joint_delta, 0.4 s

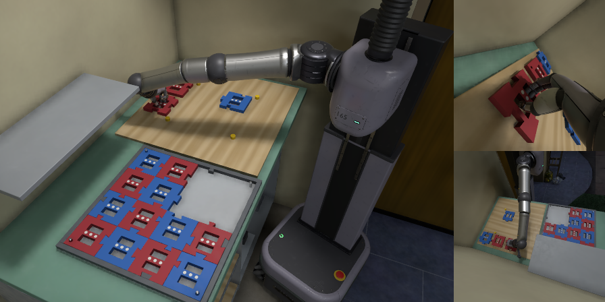R joints 84 52 -27 24 -9 -77 105, 242 -669 846, -13 2 -99, -92 -37 12, 18, tips 12 30 104, 17 61 105, 3 61 105, -8 34 54. Torso joints 765. Base. Camera 926 250 1655, -55 -47 -69, -65 76 0

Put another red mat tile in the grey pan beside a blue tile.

R507498497510497507500487t503509497i500494500m500492500r500500499 B500500500
